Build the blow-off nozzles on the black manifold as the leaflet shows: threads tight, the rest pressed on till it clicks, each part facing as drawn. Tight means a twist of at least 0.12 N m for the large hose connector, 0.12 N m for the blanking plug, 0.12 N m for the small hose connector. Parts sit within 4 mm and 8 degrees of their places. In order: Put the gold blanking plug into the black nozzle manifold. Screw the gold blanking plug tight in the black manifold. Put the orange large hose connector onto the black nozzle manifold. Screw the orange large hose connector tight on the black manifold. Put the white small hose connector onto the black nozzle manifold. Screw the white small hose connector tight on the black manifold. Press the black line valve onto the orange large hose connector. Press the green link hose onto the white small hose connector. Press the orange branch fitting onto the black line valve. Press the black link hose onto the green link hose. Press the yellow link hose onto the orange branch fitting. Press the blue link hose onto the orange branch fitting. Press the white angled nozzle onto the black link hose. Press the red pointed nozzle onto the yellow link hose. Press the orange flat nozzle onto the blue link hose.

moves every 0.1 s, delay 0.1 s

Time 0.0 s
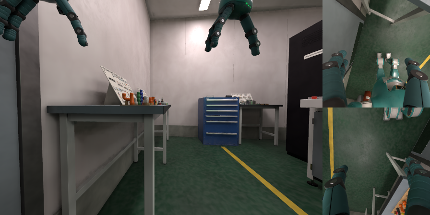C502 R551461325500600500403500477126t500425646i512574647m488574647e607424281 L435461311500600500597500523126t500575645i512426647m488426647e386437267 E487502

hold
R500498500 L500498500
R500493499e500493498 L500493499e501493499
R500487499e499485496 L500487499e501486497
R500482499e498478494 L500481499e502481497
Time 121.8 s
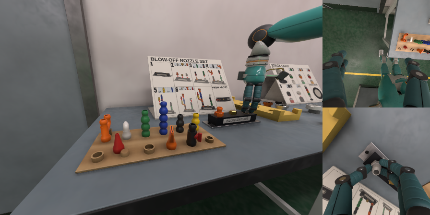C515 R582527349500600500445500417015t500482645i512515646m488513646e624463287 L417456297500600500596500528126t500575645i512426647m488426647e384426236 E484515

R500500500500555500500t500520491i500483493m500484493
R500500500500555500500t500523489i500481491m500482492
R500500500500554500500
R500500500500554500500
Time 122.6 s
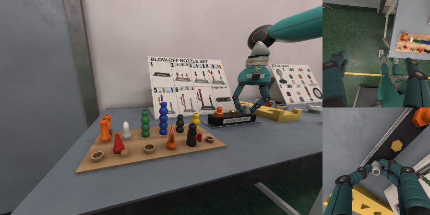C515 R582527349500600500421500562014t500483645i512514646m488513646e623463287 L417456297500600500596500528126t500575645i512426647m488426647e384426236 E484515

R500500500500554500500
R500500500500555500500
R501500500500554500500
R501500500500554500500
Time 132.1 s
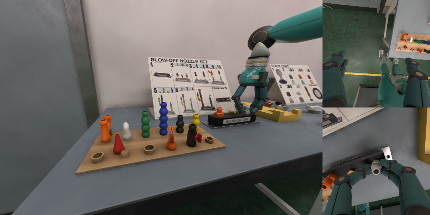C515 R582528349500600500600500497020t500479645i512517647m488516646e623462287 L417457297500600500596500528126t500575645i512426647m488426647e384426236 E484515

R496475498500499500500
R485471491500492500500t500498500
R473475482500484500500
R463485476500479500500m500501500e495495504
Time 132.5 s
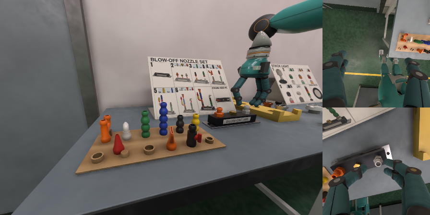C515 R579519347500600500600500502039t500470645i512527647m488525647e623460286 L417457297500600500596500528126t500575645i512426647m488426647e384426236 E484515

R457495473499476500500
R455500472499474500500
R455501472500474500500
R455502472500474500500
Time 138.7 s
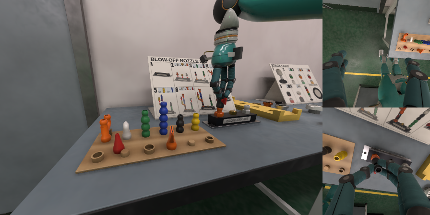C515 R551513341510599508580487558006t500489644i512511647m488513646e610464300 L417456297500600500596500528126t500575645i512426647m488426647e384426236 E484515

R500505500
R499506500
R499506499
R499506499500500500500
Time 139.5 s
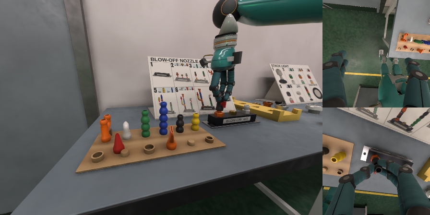C515 R551515341510599508580487558005t500490644i512511647m488513646e610465300 L417456297500600500596500528126t500575645i512426647m488426647e384426236 E484515

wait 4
R499498500
Rt500520490
hold
hold
Rt500510495i500489495m500489495
R499499500t500500499i500499500m500499500
Rt500499500i500502500m500502500
Rt500497500i500503500m500503500
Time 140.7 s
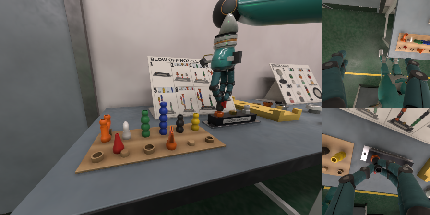C515 R551515341510599508580487558006t500489644i512511647m488514647e610465300 L417456297500600500596500528126t500575645i512426647m488426647e384426236 E484515

Rt500496500i500504499m500503499
R499498500t500491500i500509499m500507499
R498487499t500488501i500514500m500512500
R494477498500499500500t500490501i500511500m500512500
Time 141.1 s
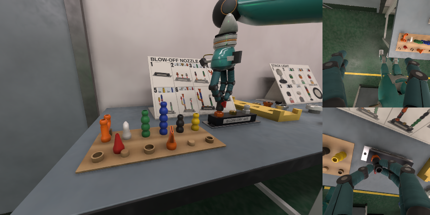C515 R551515341510599508580487558016t500484644i512516646m488518646e610465301 L417456297500600500596500528126t500575645i512426647m488426647e384426236 E484515

R479479492499494500500t500493501i500506500m500506500
R463487486498488500500i500501500m500501500
R454495483497486501500m500498500e470494519
R451500482497486501500m500498500e467495519
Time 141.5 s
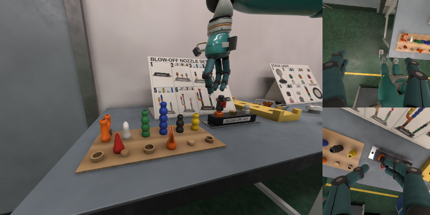C515 R541507337509599508575488565036t500474645i512526646m488528646e604463305 L417456297500600500596500528126t500575645i512426647m488426647e384426236 E484515

R451502482497486502500e466500518
R450503482497485502500m500499500e465496516
R450501482497485502500e460495515
R450501482497486502500e460500513
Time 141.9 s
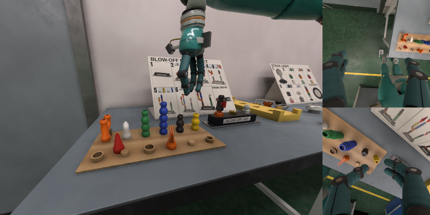C515 R520507329506600505558493581035t500474645i512526646m488526646e589461313 L417456297500600500596500528126t500575645i512426647m488426647e384426236 E484515

R450501482497486503500
R452502483498487503500
R461508485498488502500
R472514489499490502500
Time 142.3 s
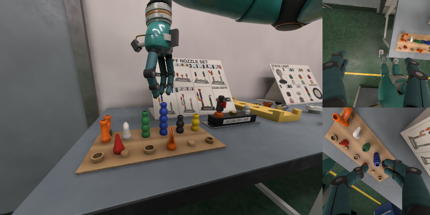C515 R498508321502600501540498592035t500474645i512526646m488526646e570463318 L417457297500600500596500528126t500575645i512426647m488426647e384426236 E484515

R485517494499494502500
R495517498
R500511500
hold
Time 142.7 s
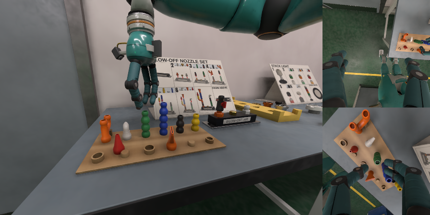C515 R490515317500600500531500595035t500474645i512526646m488526646e563467318 L417457297500600500596500528126t500575645i512426647m488426647e384426236 E484515

hold
hold
R500507500
R499515501
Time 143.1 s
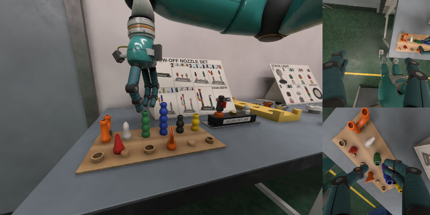C515 R490516318500600500531500595035t500474645i512526646m488526646e564468318 L417457297500600500596500528126t500575645i512426647m488426647e384426236 E484515

R499519501
R500519500
R500515500
R500510500
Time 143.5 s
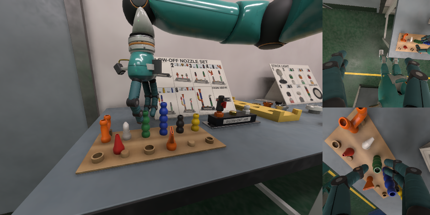C515 R490524318500600500531500595035t500474645i512526646m488526646e564472318 L417457297500600500596500528126t500575645i512426647m488426647e384426236 E484515

R500505500
hold
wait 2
Rt500505500i500495500m500495500
hold
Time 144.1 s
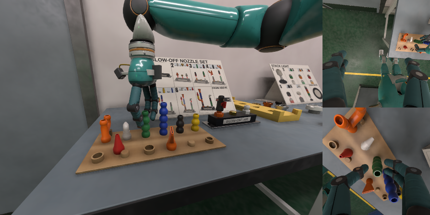C515 R490526318500600500531500595035t500474645i512526646m488526646e564473318 L417457297500600500596500528126t500575645i512426647m488426647e384426236 E484515

R501500500t500505500
Rt500505500i500495500m500495500
Rt500505500i500495500m500495500
Rt500505500
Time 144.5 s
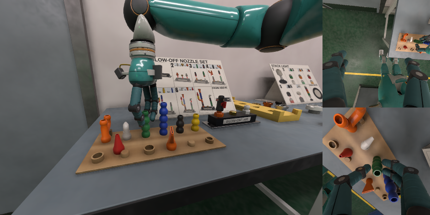C515 R490526318500600500531500595023t500480645i512520646m488520646e564473318 L417457297500600500596500528126t500575645i512426647m488426647e384426236 E484515

Rt500505500i500495500m500495500
Rt500499500i500500499m500495500
Rt500499500m500495500
Rt500507497i500495498m500497498
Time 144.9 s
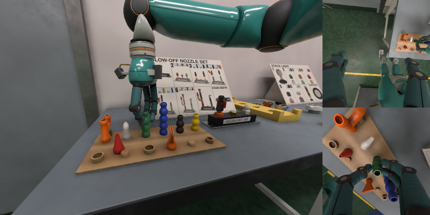C515 R490526318500600500531500595018t500482646i512518647m488516647e564473318 L417457297500600500596500528126t500575645i512426647m488426647e384426236 E484515

R499494500t500518493i500488496m500492496
R499483500t500519493i500488497m500491496
R499469500t500517493i500487496m500489496
R499458501t500517492i500485495m500487495e498474500
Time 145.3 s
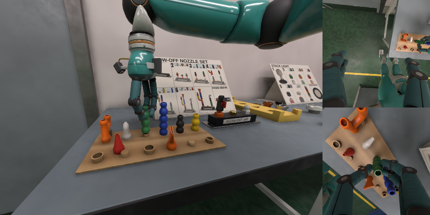C515 R490521318500600500531500595015t500485645i512518646m488515646e564472318 L417457297500600500596500528126t500575645i512426647m488426647e384426236 E484515

R504452502500499500500i500484494
R511452504500497500500e508467497
R522461507500495500500t500516493e519470495
R536475511501493500500e533482493
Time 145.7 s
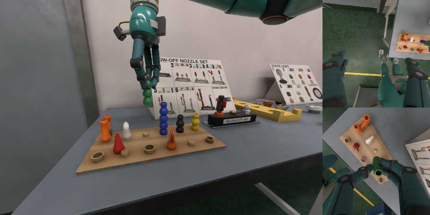C515 R493500319500600500528500596014t500485645i512518646m488515646e565459318 L417456297500600500596500528126t500575645i512426647m488426647e384426236 E484515

R545488514501493500500e542493491
R549496516500493499500e544500489
R549500517500492499500e544500486
R549502517501492500500e541501484
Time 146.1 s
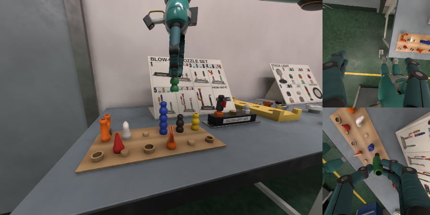C515 R513495326500600501517499599014t500485645i512518646m488515646e582454314 L417456297500600500596500528126t500575645i512426647m488426647e384426236 E484515

R548502516501493500500e540503482
R548501516501493500500e537501480
R548502515500493499500e535498478
R548502514500493499500
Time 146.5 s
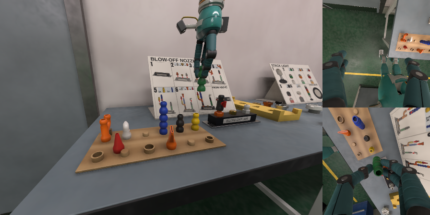C515 R534496333499600503506498600014t500485645i512518646m488515646e600455306 L417456297500600500596500528126t500575645i512426647m488426647e384426236 E484515

R548502515501492499500
R549502516501492500500
R549502515501493500500
R549502514501493499500
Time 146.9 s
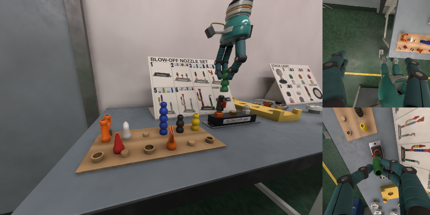C515 R556497340499600503494497600014t500485645i512518646m488515646e614454296 L417456297500600500596500528126t500575645i512426647m488426647e384426236 E484515

R548502514501492499500
R548504514501492500500
R541511512501494500500
R527520508501495499500
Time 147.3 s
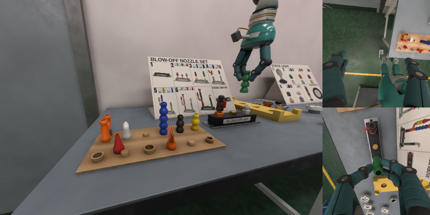C515 R577499346499600504483496598014t500485645i512518646m488515646e622452286 L417456297500600500596500528126t500575645i512426647m488426647e384426236 E484515

R514524505500496499500i500483493
R505521503
R501513501
R500505500501500500500
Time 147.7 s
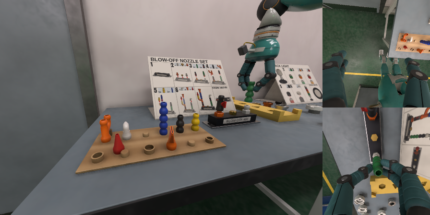C515 R582508348499600504479496598014t500485645i512517646m488515646e624453283 L417456297500600500596500528126t500575645i512426647m488426647e384426236 E484515

hold
hold
hold
R500501500
R500502500499500501500
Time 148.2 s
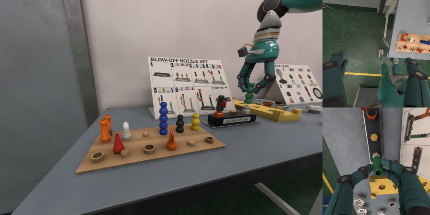C515 R582509348499600505479495598014t500485645i512517646m488515646e624453283 L417456297500600500596500528126t500575645i512426647m488426647e384426236 E484515

R500503499
R500503499499500501500
R501503500
R500504500500500501500
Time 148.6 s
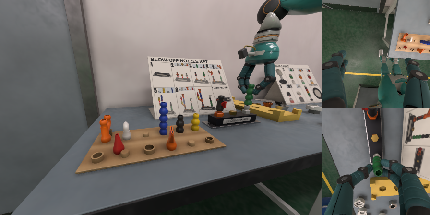C515 R582510348498600503479496598014t500485645i512517646m488515646e624454283 L417456297500600500596500528126t500575645i512426647m488426647e384426236 E484515

R500505500
R500505500
R500505500
R500505500
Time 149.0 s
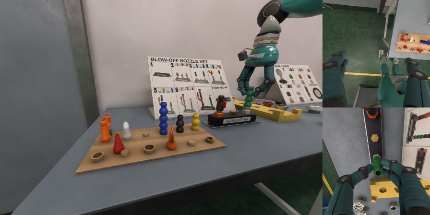C515 R582512348497600504479496598014t500485645i512517646m488515646e625454283 L417456297500600500596500528126t500575645i512426647m488426647e384426236 E484515

R500505500t500515494i500483493
R500506500
R500506500t500516493i500482493
R500507500t500519492i500480492m500485495
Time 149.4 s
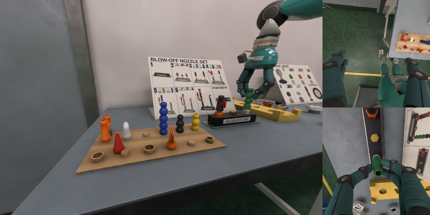C515 R583514348497600504479495598014t500485645i512517646m488515646e625454283 L417456297500600500596500528126t500575645i512426647m488426647e384426236 E484515

R500500500500500500500t500521490i500479490m500484493
Rt500522489i500478490m500483493
hold
hold
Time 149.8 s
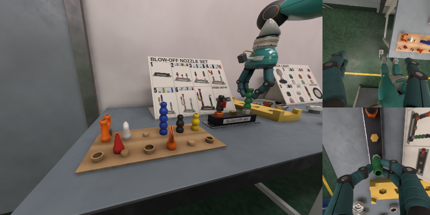C515 R583514348497600504479495598013t500485645i512517646m488514646e625454283 L417456297500600500596500528126t500575645i512426647m488426647e384426236 E484515

hold
hold
R500500500t500519491i500480491m500485494
Rt500515494i500483493m500489496
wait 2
R500501500t500508497i500491497m500494498
Rt500501500i500499500m500499500
R500502500t500499500i500501500m500501500
Rt500498500i500503500m500503500
Rt500496500i500503500m500504500
R500499500t500491500i500508500m500509500
R500488500t500489500i500511500m500511500
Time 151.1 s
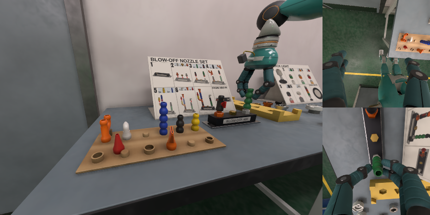C515 R583514348497600504479495598020t500482645i512520646m488517646e625454283 L417456297500600500596500528126t500575645i512426647m488426647e384426236 E484515

R498476500500499500500t500492500i500507500m500508500
R486471497500495500500i500502500
R471474492500489500500
R459486489500485499500
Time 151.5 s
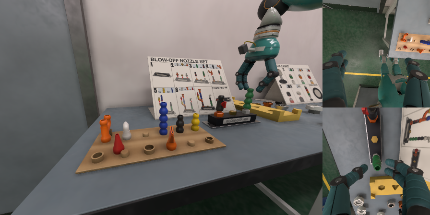C515 R580505348497600504476495597038t500472646i512528646m488527646e624453284 L417456297500600500596500528126t500575645i512426647m488426647e384426236 E484515

R453499487500482499500
R451504486500481500500
R452503484500481500500e482507522
R451502484500481499500e479506523
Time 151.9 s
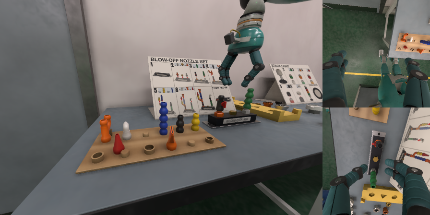C515 R561503342497600504451495587038t500472646i512527646m488527646e618456291 L417456297500600500596500528126t500575645i512426647m488426647e384426236 E484515

R450503486500482500500e474507525
R451504486499482500500
R452503486500481500500
R452505485500481499500
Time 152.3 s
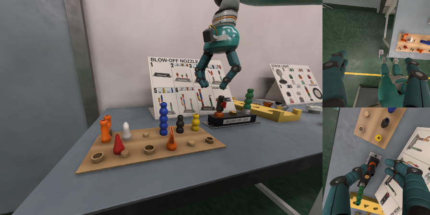C515 R539504335497600503429496570038t500472646i512527646m488527646e607460302 L417457297500600500596500528126t500575645i512426647m488426647e384426236 E484515

R453504485500482499500
R452503485500482500500
R451502485500481500500e458503518
R451502485500481500500e454502516
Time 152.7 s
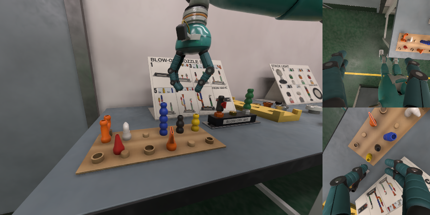C515 R518506328497600502412497547038t500472646i512527646m488527646e590464312 L417457297500600500596500528126t500575645i512426647m488426647e384426236 E484515

R451503486500482500500e453503513
R452503486500482500500e454501509
R452504486500481499500
R452503485500481499500
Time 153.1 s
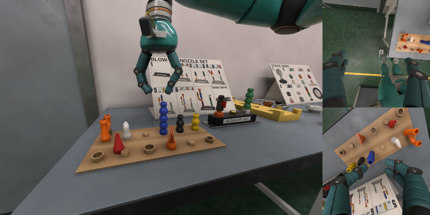C515 R496507321498600501402498520038t500472646i512527646m488527646e570464318 L417456297500600500596500528126t500575645i512426647m488426647e384426236 E484515

R451504485500482500500
R452505486500482500500
R456509487500483500500
R469517490500485500500
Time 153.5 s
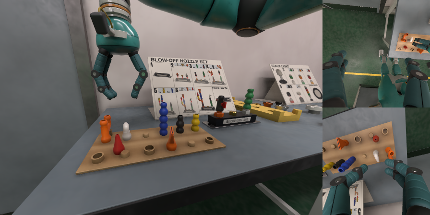C515 R475509315500600500400500491038t500472646i512527646m488527646e548465318 L417457297500600500596500528126t500575645i512426647m488426647e384426236 E484515

R483523495500489500500
R493523498500494500500
R498518499
R500510500
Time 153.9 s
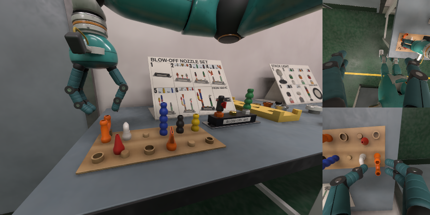C515 R465517312500600500403500475038t500472646i512527646m488527646e539470316 L417457297500600500596500528126t500575645i512426647m488426647e384426236 E484515

hold
hold
hold
R500507500t500501500
R500513500t500507498i500495499m500495499
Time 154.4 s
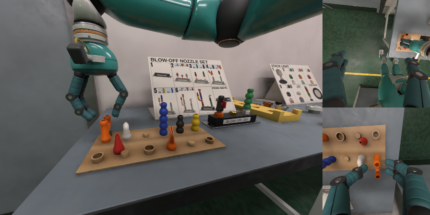C515 R465520312500600500403500474038t500472646i512527646m488527646e539471316 L417457297500600500596500528126t500575645i512426647m488426647e384426236 E484515

R500516500t500503500i500497500m500497500
R500516500t500506498i500496499m500496499
R500513500t500513496i500490498m500490498
R500508500t500501500i500499500m500499500e502501501
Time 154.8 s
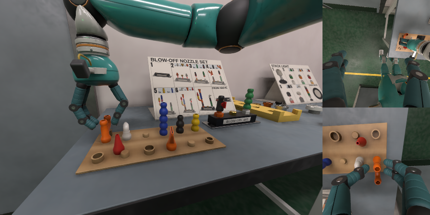C515 R465526312500600500403500475031t500476645i512524646m488524646e539475316 L417457297500600500596500528126t500575645i512426647m488426647e384426236 E484515

R500504500t500505499i500495499m500495499
Rt500492503i500504502m500504502
hold
hold
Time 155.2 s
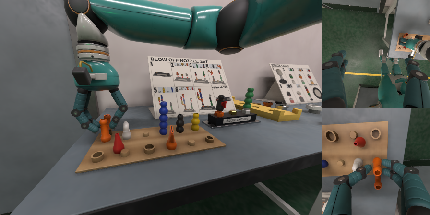C515 R465528312500600500403500474021t500482644i512520645m488520645e539475316 L417456297500600500596500528126t500575645i512426647m488426647e384426236 E484515

Rt500503500i500497500m500497500
Rt500505500i500495500m500495500
hold
R500499500t500504500i500495500m500495500
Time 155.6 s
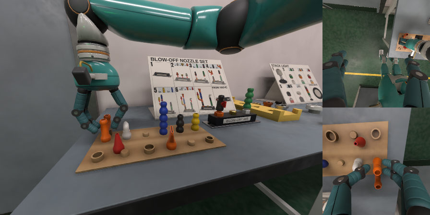C515 R465528312500600500403500474024t500479645i512520647m488520647e539475316 L417456297500600500596500528126t500575645i512426647m488426647e384426236 E484515

Rt500504500i500495500m500495500
Rt500504500i500495500m500495500
Rt500504500i500495500m500495500
Rt500504500i500495500m500495500
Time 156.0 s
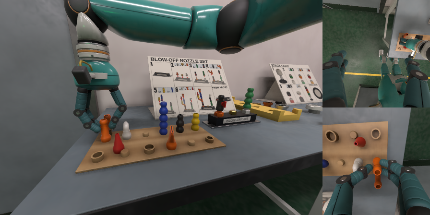C515 R465528312500600500403500475014t500484645i512515647m488515647e539475316 L417456297500600500596500528126t500575645i512426647m488426647e384426236 E484515

Rt500499500i500495500m500499500
Rt500501500i500499500m500499500
R500499500t500510496i500493497m500492497
R500488500t500520491i500488494m500485494
